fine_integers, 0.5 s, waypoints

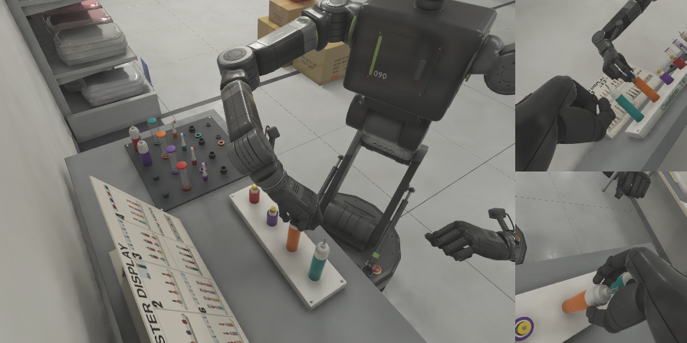R 505 -19 134, 0 0 -100, -35 94 0, 31, tips 15 24 124, 24 70 125, 7 70 125, -10 40 66, -21 39 60. L 388 250 117, 55 -57 -61, -25 58 -77, 0, tips 35 -65 102, 21 -42 64, 6 -40 64, -10 -38 59, -22 -37 55. Base. Camera 916 159 741, -57 -40 -72, -59 80 2
50537,-1950,13394,-5539,30920,33,3124,1477,2394,12434,2409,7003,12513,662,7031,12497,-981,3995,6592,-2128,3922,5959,38798,24986,11710,-6605,24010,-10804,0,3477,-6512,10221,2074,-4217,6373,576,-3981,6421,-995,-3768,5879,-2215,-3741,5485,0,0,0

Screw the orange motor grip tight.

50525,-1963,13400,-4449,31103,18,1042,1581,3312,12260,2415,6512,12521,664,6488,12431,-989,4073,6515,-2128,3922,5859,38793,24958,11717,-6597,24009,-10786,0,3475,-6486,10138,2076,-4214,6368,576,-3982,6408,-999,-3771,5872,-2174,-3715,5490,-7,-4,-4
